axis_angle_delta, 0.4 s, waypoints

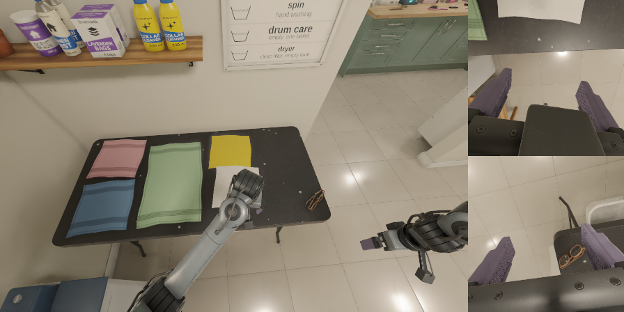R 370 -469 245, 6 -2 -100, -10 99 -2, 94. L 476 -23 242, 6 2 -100, -10 -99 -2, 94. Base. Camera 232 3 913, 57 2 -82, 4 -100 0

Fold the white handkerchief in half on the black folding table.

right position: 5.3 5.9 0.3; rotation: -0.15 -0.48 0.86 15.9; gripper: 8.2
left position: 3.6 2.4 0.3; rotation: 0.18 -0.48 -0.86 15.4; gripper: 8.2
